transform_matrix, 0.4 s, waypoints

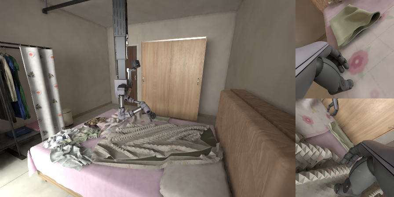R 430 -244 688, 25 6 -97, 22 97 12, 50, tips 15 14 124, 23 79 125, 5 79 125, -14 79 122, -35 80 109. L 348 404 507, 0 1 -100, -95 31 1, 26, tips 15 -26 124, 22 -67 125, 5 -67 125, -13 -67 122, -32 -68 110. Base. Camera 451 -1769 1380, -5 97 -25, 100 5 1
right matrix: -0.944 0.218 0.249 0.430 0.240 0.969 0.060 -0.244 -0.228 0.116 -0.967 0.688; gripper: 0.050; thumb: 0.015 0.014 0.124; index: 0.023 0.079 0.125; middle: 0.005 0.079 0.125; ring: -0.014 0.079 0.122; little: -0.035 0.080 0.109
left matrix: -0.306 -0.952 -0.003 0.348 -0.952 0.306 0.007 0.404 -0.006 0.005 -1.000 0.507; gripper: 0.026; thumb: 0.015 -0.026 0.124; index: 0.022 -0.067 0.125; middle: 0.005 -0.067 0.125; ring: -0.013 -0.067 0.122; little: -0.032 -0.068 0.110
base: 0.000 0.000 0.000

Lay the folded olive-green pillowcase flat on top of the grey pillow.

right matrix: -0.971 0.011 0.240 0.438 0.017 1.000 0.022 -0.229 -0.239 0.025 -0.971 0.667; ring: -0.013 0.079 0.122
left matrix: -0.288 -0.956 0.061 0.350 -0.958 0.287 -0.015 0.389 -0.003 -0.062 -0.998 0.591; gripper: 0.031; thumb: 0.015 -0.023 0.124; index: 0.022 -0.070 0.125; middle: 0.005 -0.069 0.125; ring: -0.013 -0.070 0.122; little: -0.033 -0.070 0.110
